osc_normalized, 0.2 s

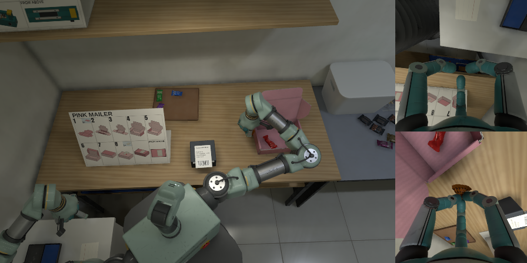R 186 -541 122, 7 -3 -100, 15 99 -2, 1, tips 0 -8 143, 12 4 146, -5 3 142. L 339 252 161, 0 0 -100, -1 100 0, 21, tips 0 18 132, 16 -10 133, -16 -9 133. Base. Camera -172 3 1192, 41 -29 -86, -64 -77 -4

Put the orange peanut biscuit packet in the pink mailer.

[-0.242, -0.254, -0.012, 0.004, -0.015, -0.234, 1.00, 0.000, 0.000, 0.000, 0.000, 0.000, 0.000, 0.000, 0.000, 0.000, 0.000, 0.000, 0.000, 0.000, 0.000, 0.000, 0.71, 0.000, 0.000, 0.000, 0.000, 0.000, 0.000, 0.000, 0.000, 0.000, 0.000, 0.000, 0.000]
